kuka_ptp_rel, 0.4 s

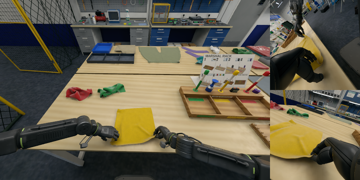R joints 18 60 -68 130 1 -49 94, 356 -122 28, 1 42 -91, 100 -1 0, 0, tips 13 37 104, 18 46 105, 3 45 104, -11 40 102, -23 42 92. L joints 50 62 -90 118 79 -36 -38, 340 144 16, 0 -1 -100, -7 100 0, 46, tips 13 -11 104, 18 -69 105, 3 -72 105, -10 -70 102, -23 -72 92. Torso joints 763. Base. Head 0 45. Camera 134 0 636, 71 0 -71, 0 -100 0

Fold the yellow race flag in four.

L: PTP_REL {A1 0.10, A2 0.29, A3 0.09, A4 0.24, A5 0.22, A6 -0.12, A7 -0.13}
L: GRIP(41.2)
L: SET_thumb({thumb_x 0.0, thumb_y -3.6, thumb_z -0.2})
L: SET_index({index_x 0.0, index_y 2.5, index_z 0.0})
L: SET_middle({middle_x 0.5, middle_y 1.1, middle_z 0.0})
L: SET_ring({ring_x 0.0, ring_y 6.6, ring_z 0.0})
L: SET_little({little_x 0.0, little_y 6.3, little_z 0.1})
